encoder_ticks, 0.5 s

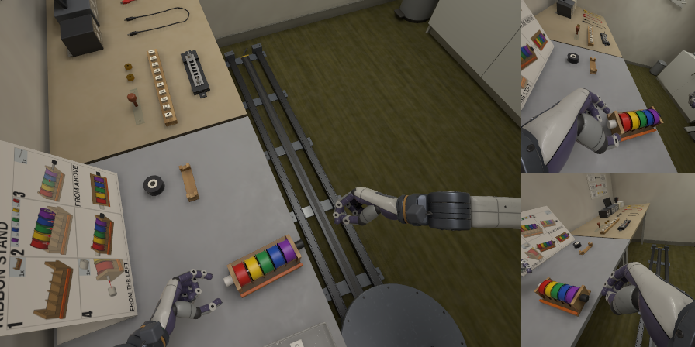R joints 4 14 -54 109 -11 -48 86, 406 108 127, 8 70 -71, 99 -12 0, 0, tips 15 57 114, 22 50 119, 5 46 113, -10 40 66, -21 39 59. L joints 17 64 -41 59 141 -61 -34, 451 432 114, -23 -77 -59, -97 16 17, 28, tips 15 -17 124, 15 -77 125, 7 -43 74, -10 -40 66, -22 -39 59. Torso joints 801. Base. Camera 300 373 814, 41 -24 -88, -56 -82 -4
2095,2206,1432,3286,1926,1501,3027,0,15,57,114,22,50,119,5,46,113,-10,40,66,-21,39,59,2245,2773,1580,2725,3654,1352,1658,28,15,-17,124,15,-77,125,7,-43,74,-10,-40,66,-22,-39,59,801,0,0,2048

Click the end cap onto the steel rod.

2102,2225,1428,3331,1941,1467,3028,36,15,19,125,23,73,125,6,71,125,-10,40,66,-21,39,59,2242,2825,1566,2780,3690,1365,1675,28,15,-17,124,16,-77,125,7,-43,74,-10,-40,66,-21,-39,60,801,0,0,2048
